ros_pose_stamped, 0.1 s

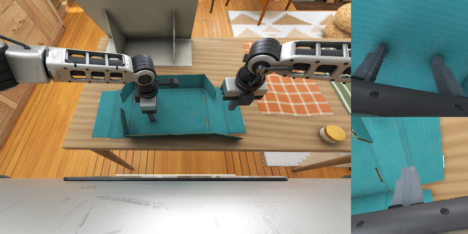R 370 -192 77, 1 0 -100, 3 -100 0, 0. L 391 86 15, 0 0 -100, -100 -4 0, 69. Base. Head 0 63. Camera 101 0 524, 45 0 -89, 0 -100 0
right_pose: {position: {x: 0.3705, y: -0.1919, z: 0.0770}, orientation: {x: 1.000, y: 0.017, z: 0.003, w: 0.000}}
right_gripper: {position: 0.0000}
left_pose: {position: {x: 0.3907, y: 0.0856, z: 0.0149}, orientation: {x: 0.720, y: -0.694, z: -0.002, w: 0.001}}
left_gripper: {position: 0.0688}
base: {forward: 0.0000, left: 0.0000, turn_left: 0.000}
head: {pan: 0.000, tilt: 1.100}

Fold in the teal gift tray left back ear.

right_pose: {position: {x: 0.3286, y: -0.1928, z: 0.0870}, orientation: {x: 1.000, y: 0.017, z: -0.001, w: 0.001}}
left_pose: {position: {x: 0.3899, y: 0.0857, z: 0.0065}, orientation: {x: 0.719, y: -0.695, z: -0.009, w: 0.009}}
left_gripper: {position: 0.0694}
head: {pan: 0.002, tilt: 1.099}
